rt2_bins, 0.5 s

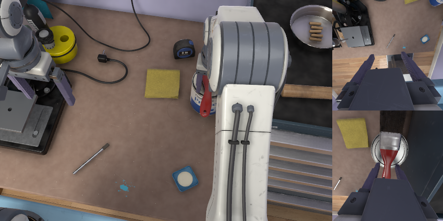R 762 -120 138, 0 0 -100, 0 -100 0, 45. L 572 210 332, 0 0 -100, 0 -100 0, 80. Camera 294 -100 924, 44 10 -89, 19 -98 -1

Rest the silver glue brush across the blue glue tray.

0 124 128 161 128 128 128 112 128 128 128 128 128 128 0
